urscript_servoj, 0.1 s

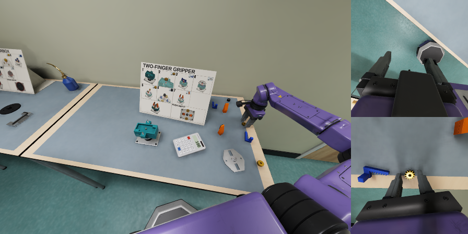R joints 150 88 26 96 59 104 -104, 438 -527 825, -1 0 -100, 98 -21 0, 40. L joints 171 78 38 96 -4 -159 84, 399 481 1074, 0 0 -100, 0 -100 0, 94. Torso joints 638. Base. Head -15 48. Camera 126 -21 1352, 65 -17 -74, -26 -97 0
servoj([2.6130, 1.5372, 0.4538, 1.6699, 1.0242, 1.8107, -1.8092]) # right
rq_move(146) # right
servoj([2.9775, 1.3664, 0.6698, 1.6687, -0.0776, -2.7741, 1.4654]) # left
rq_move(0) # left
set_torso([0.638])
set_base([0.000, 0.000, 0.0000])
set_head([-0.2618, 0.8385])

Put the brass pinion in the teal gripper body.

servoj([2.5954, 1.5366, 0.4437, 1.6733, 1.0405, 1.7619, -1.8263]) # right
servoj([2.9785, 1.3668, 0.6691, 1.6689, -0.0769, -2.7749, 1.4661]) # left
set_base([0.000, 0.000, -0.0001])
